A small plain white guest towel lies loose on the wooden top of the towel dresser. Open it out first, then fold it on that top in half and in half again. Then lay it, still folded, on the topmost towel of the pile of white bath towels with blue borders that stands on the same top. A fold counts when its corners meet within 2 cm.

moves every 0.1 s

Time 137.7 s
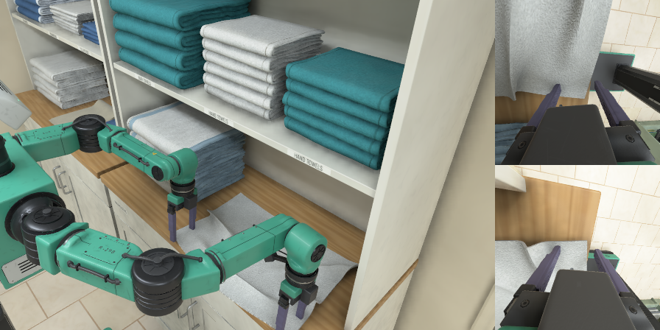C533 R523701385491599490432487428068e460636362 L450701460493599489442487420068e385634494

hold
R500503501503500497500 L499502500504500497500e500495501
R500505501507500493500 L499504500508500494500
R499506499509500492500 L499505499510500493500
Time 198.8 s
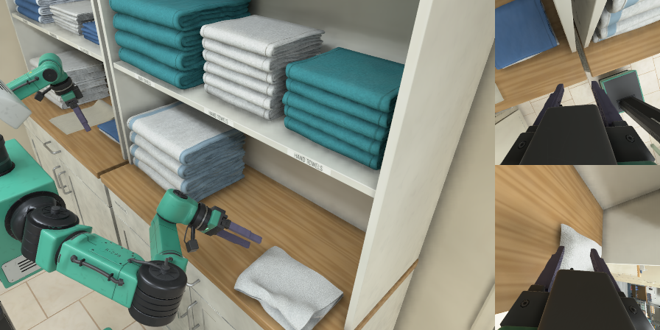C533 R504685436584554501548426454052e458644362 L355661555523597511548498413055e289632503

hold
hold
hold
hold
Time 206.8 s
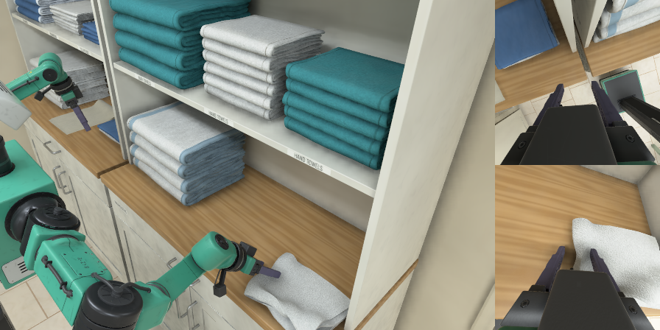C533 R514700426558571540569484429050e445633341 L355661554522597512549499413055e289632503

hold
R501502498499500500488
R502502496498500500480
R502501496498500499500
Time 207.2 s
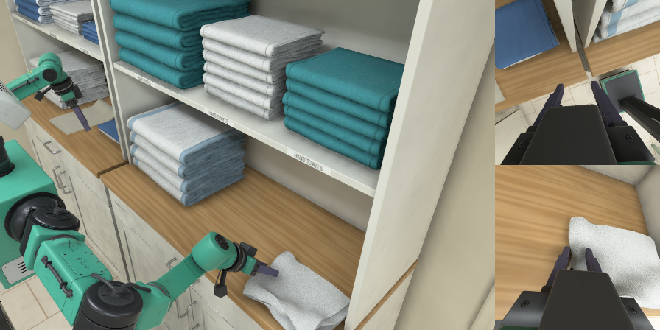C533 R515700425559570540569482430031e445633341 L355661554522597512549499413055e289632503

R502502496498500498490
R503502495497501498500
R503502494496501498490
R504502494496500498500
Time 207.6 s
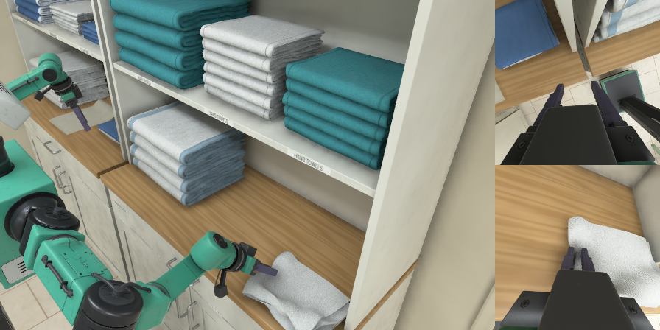C533 R515699424562570537568476430014e445633341 L355661554522597512549499413055e289632504

R504502495497500498493
R504502495499501500493
R503501495501501502500
R502500496503501504500
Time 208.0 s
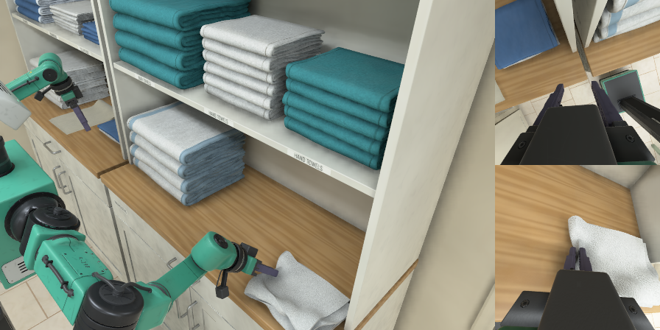C533 R516699423562569536568475431007e445633341 L355661555522597512549499413055e289632504

R501499497504500505500
R501498497504500505500
R501497498504500504500
R501497498
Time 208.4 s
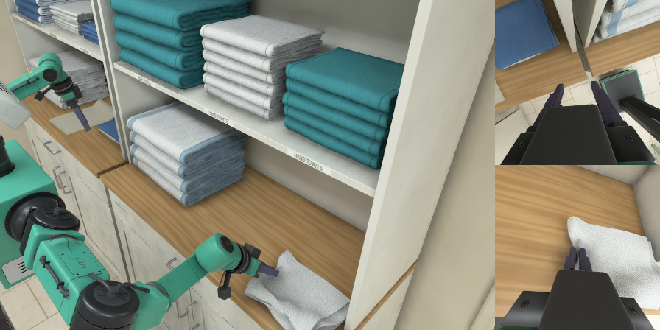C533 R517699423558571540569483430006e444632340 L355661554522597512549499413055e289632504

hold
R500499499500501500490
hold
hold
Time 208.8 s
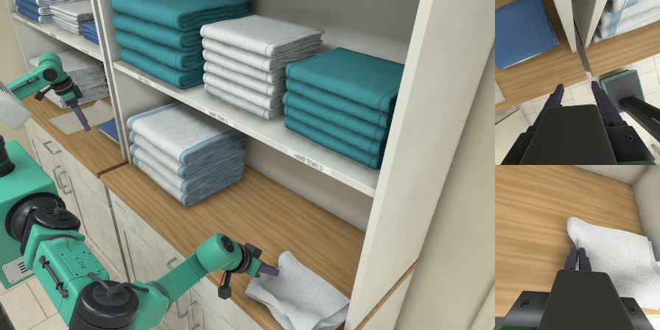C533 R517698423558571540569484429005e443632340 L355661554522597512549499413055e289632504

hold
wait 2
R500500499500500500515
R499501499
hold
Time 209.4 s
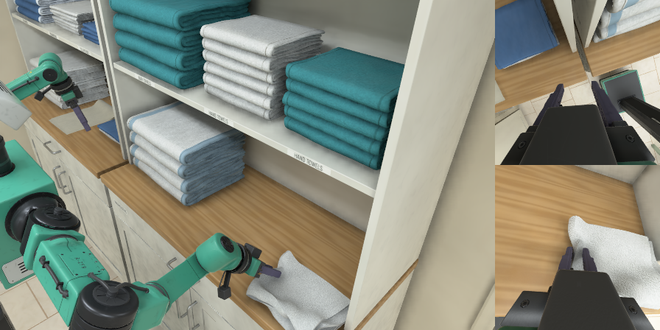C533 R517698423558571540569484429020e443632340 L355661554522597512549499413055e289632503

hold
R499499500500500500522
R498499502
R496500504500500500510
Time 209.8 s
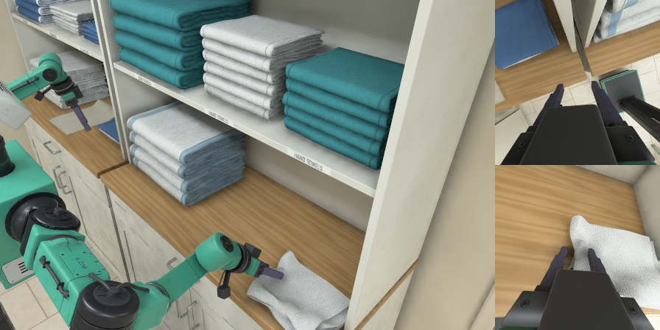C533 R516698423558571540569484429052e444632340 L355661554522597512549499413055e289632503

R493500506
R493498506
R495492504499500502500
R499484501498500505500
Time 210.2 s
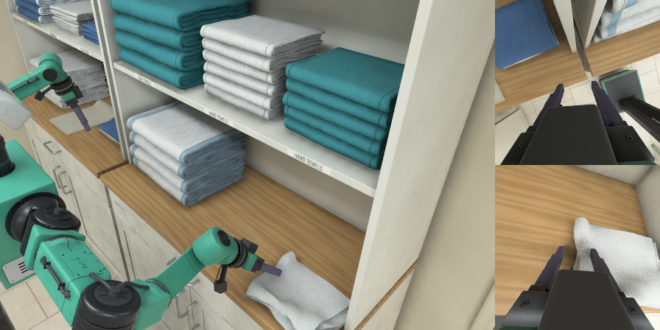C533 R514696425557573539569484429052e444632341 L355661554522597512549499413055e289632503

R505481494497501508500
R510480488496501511500
R514481482495501513500
R516481480495501514500
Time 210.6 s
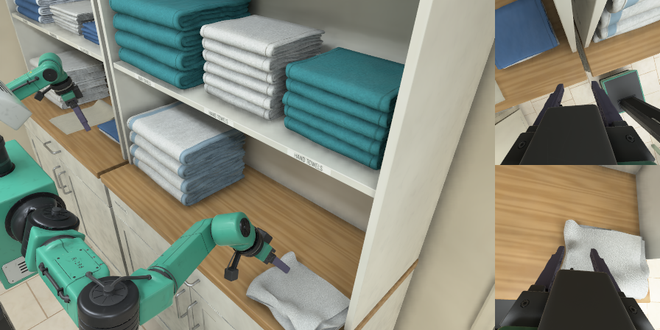C533 R520688420545583533570491429052e445631342 L355661554522597512549499413055e289632503

R519483476495501514500
R522486473494501514494
R524489471494501512500
R525492470494501510488
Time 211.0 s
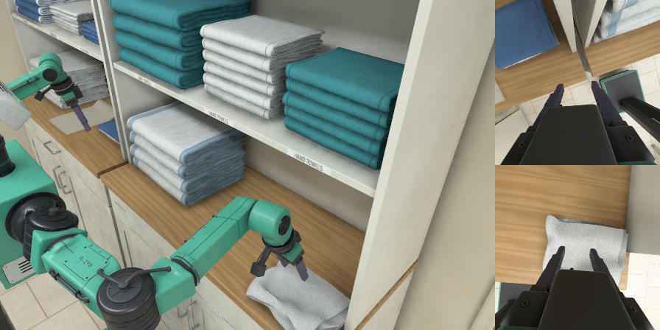C533 R529683409528592526570499428040e451634348 L355661554522597512549499413055e289632503

R525495468494500509500e518502524
R525498469493500507500e517501526
R516500479e511501518
R506500491497501501500e504501508
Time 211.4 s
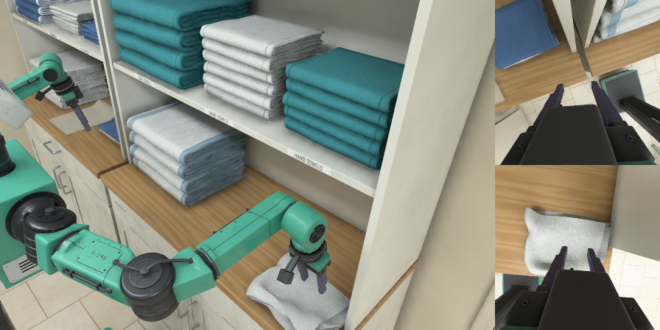C533 R538682399519596520570501429040e457635358 L355661554522597512549499413055e289632503

hold
hold
R504506504495501493485
R508513510491502487470
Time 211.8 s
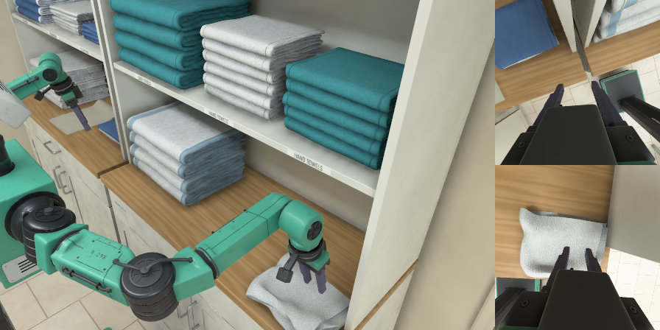C533 R539684400525596515569493428016e458635358 L355661554522597512549499413055e289632503

R508515513491503486500
R507514512492502487491
R506514510493501489500
R506514509494501491500
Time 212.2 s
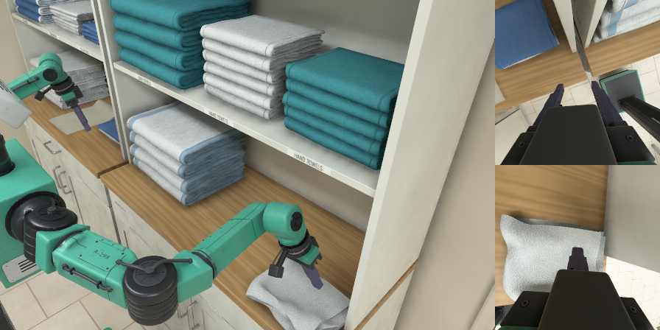C533 R542690405542591503564473428000e457637358 L355661554522597512549499413055e289632503

R506515506496501493500
R505515504498501495500
R504515501
R504514499
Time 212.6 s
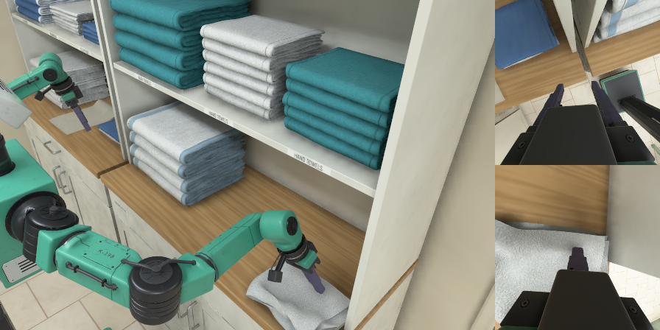C533 R545697406547588499561467428000e458639360 L355661554522597512549499413055e289632503

R505509496
R507503492
R509502489499500500500
R510502488
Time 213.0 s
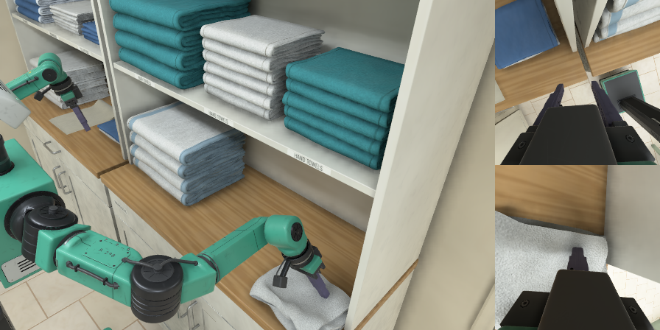C533 R548698404547588499562467429000e459640361 L355661554522597512549499413055e289632503

R510501488
R510501487
R510501488
R509500488
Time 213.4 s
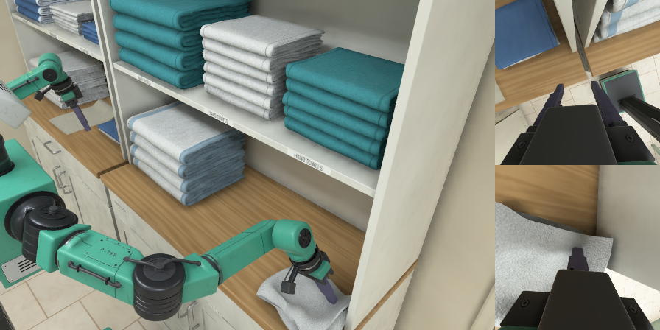C533 R552698400547588499562467429000e459640362 L355661554522597512549499413055e289632503

R504494490500500500500
R498487493501499501500
R491481496502497503500
R484479499504495505500
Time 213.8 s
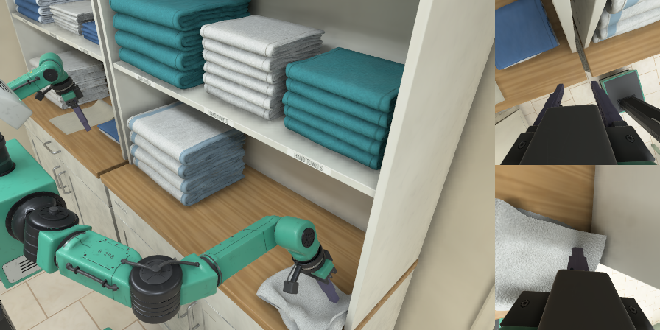C533 R550693398544590503565470430000e458639360 L355661554522597512549499413055e289632503

R479479501505494507500
R476479503506493508500
R473479503507492509500
R473480503507491509500
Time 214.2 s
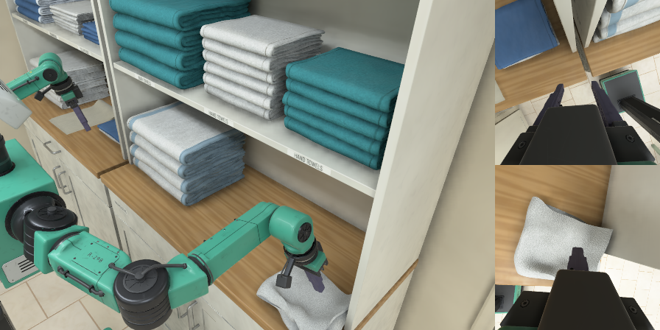C533 R540684399533593515574484435000e455635354 L355661554522597512549499413055e289632503

R482487502505494507500
R492494501
R498499501
hold
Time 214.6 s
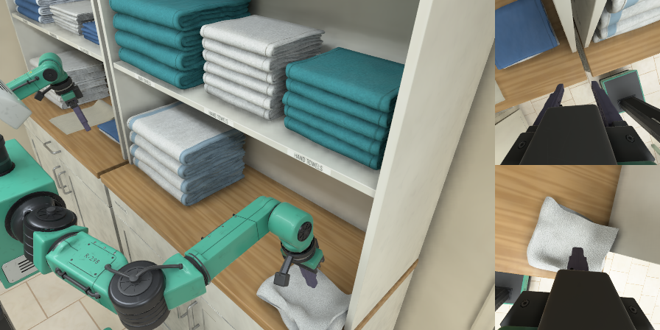C533 R537682399528594519577489437000e454634353 L355661554522597512549499413055e289632503

hold
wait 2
R499499499
R499499499
hold
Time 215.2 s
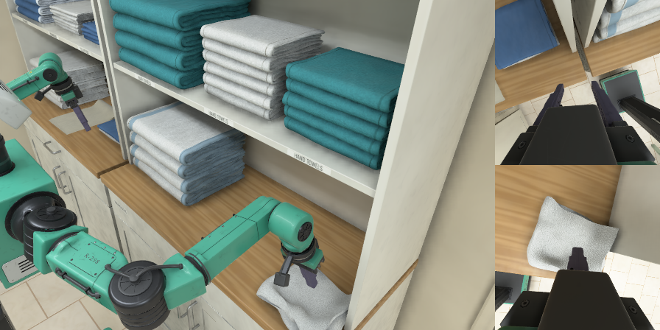C533 R537682399528594519577489437000e454634353 L355661554522597512549499413055e289632503

hold
R493506511500503503500
R488513523501506506500
R487516527501507507500
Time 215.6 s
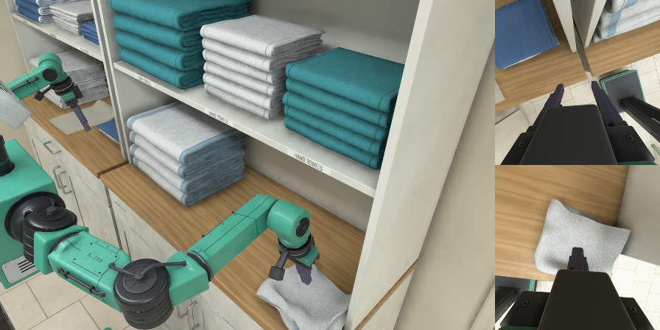C533 R534686405524595518574494433000e456635355 L355661554522597512549499413055e289632503

R488517524500507506500
R489517520500506505500
R490517517500506504500
R493517513501506503500e504501507
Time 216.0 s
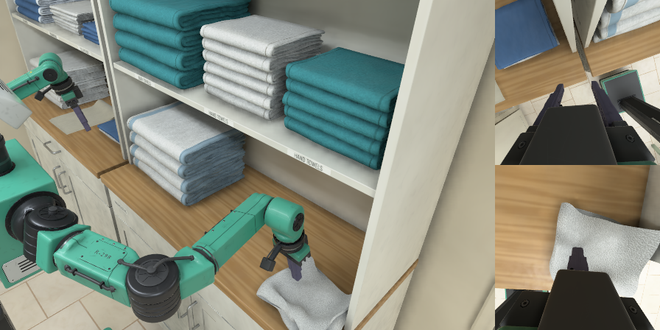C533 R530694414519597516568499426000e458637359 L355661554522597512549499413055e289632503

R495517510501505502500
R497515506
R497514503500501500500
R493507505
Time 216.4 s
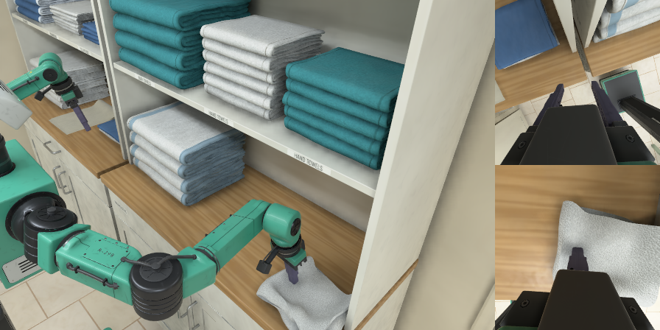C533 R529700417518597515565500424000e459638361 L355661554522597512549499413055e289632503

R488502509500499500500
R485502512500498500500
R485502513500498500500
R485501512500498500500
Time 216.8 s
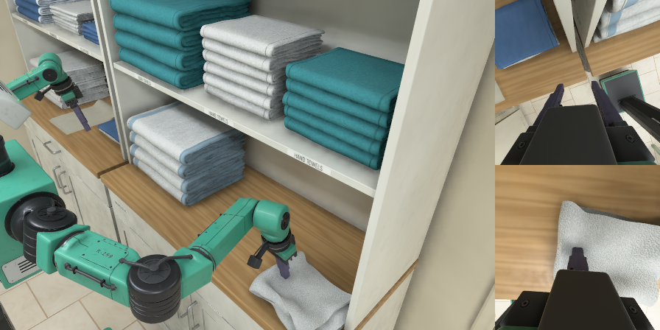C533 R523700421519597516566499425000e458638360 L355661554522597512549499413055e289632503

R485501512500497501500
R484501511500496501500
R483501511501496501500
R483501509501496501500
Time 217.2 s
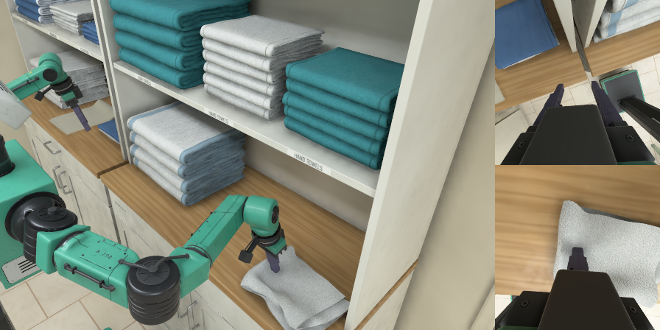C533 R517700426518597517570500428000e458638359 L355661554522597512549499413055e289632503

R483502509500495501500
R482502508500494500500
R482501507500494500500
R488501504500496501500
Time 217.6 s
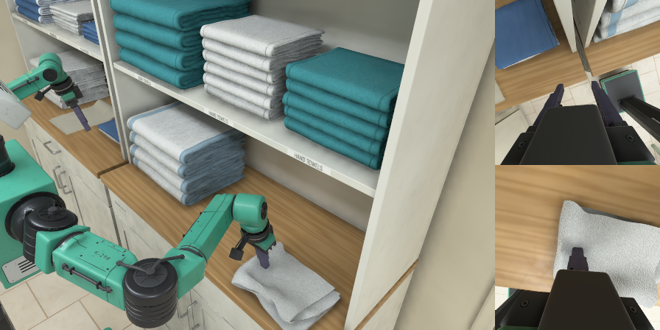C533 R510700429517597518575499434000e457638358 L355661554522597512549499413055e289632503

hold
R498502500
hold
R497501499500498501500
R493501495500494501500
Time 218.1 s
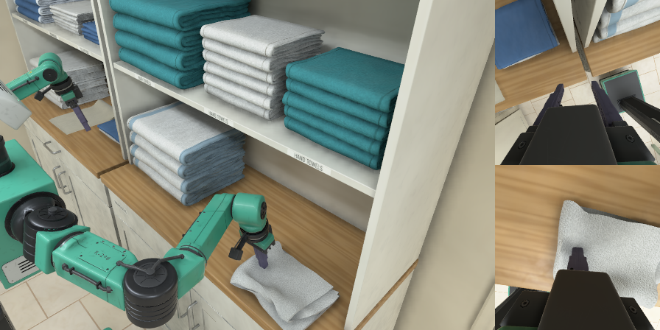C533 R510700429516597518576500435000e457638358 L355661554522597512549499413055e289632503

R489501490500489500500
R487501487500486500500
R486501485500486501500
R487502485500486501500
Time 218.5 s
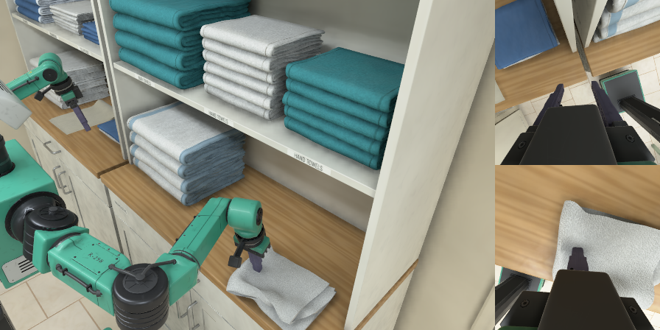C533 R505699425513597521586499449000e454636352 L355661554522597512549499413055e289632503

R488502484500486501500
R489501484499485501500
R489501484499485500500
R490501483500486500500
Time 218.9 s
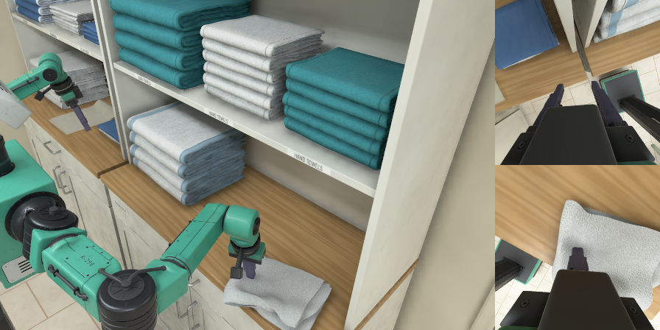C533 R501700419509597523595499468000e450634347 L355661554522597512549499413055e289632503

R490501483500486501500
R491501482499485501500
R492501482499485501500
R493501482500485501500
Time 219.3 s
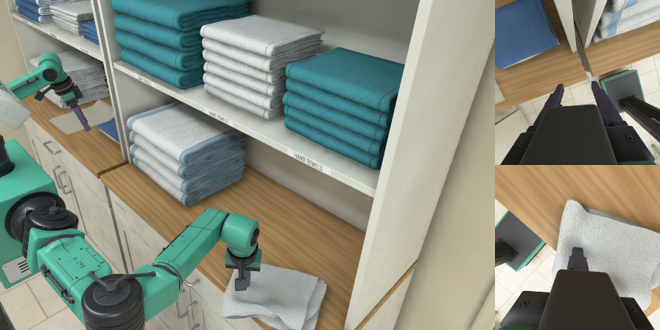C533 R497700413503597524599500489000e446632343 L355661554522597512549499413055e289632503

R493501483500486500500
R495501488500491500500
hold
hold
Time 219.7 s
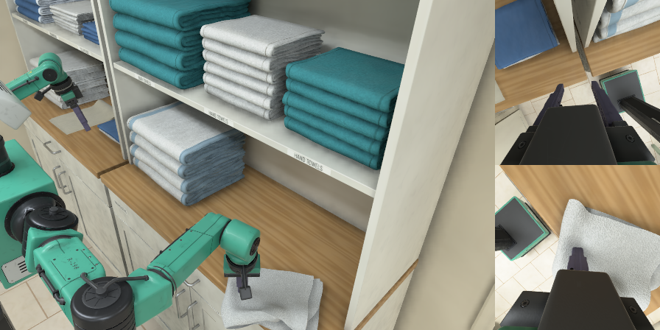C533 R496700409500597525600499502000e444631341 L355661554522597512549499413055e289632503

hold
R502489500500501497500
R505478502502502494510
R506476505504502490506
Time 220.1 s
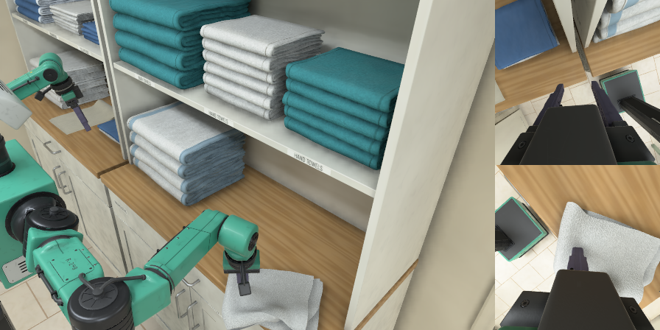C533 R497695409504597526600495500000e443630340 L355661554522597512549499413055e289632503

R506481508504501488508
R505485509504500486500
R505488510505500484508
R505490511506500482500e487498492
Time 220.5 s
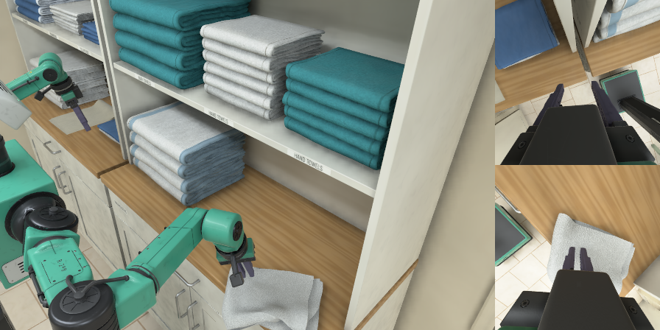C533 R500689413524592532597475498010e438628336 L355661554522597512549499413055e289632503

R505491511506500482504
R504492511505500482500
R504492511505500482504
R503492511505499481500
